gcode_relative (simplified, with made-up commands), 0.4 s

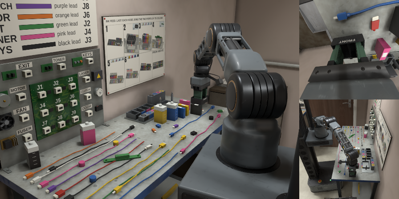R 343 -545 893, 0 -1 -100, 18 98 -1, 35. Base. Camera 4 690 1301, 42 -85 -32, -90 -44 0

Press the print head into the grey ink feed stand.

G91 G1 X10.7 Y10.5 Z76.8 A0.0 B0.0 C0.0 S0.5
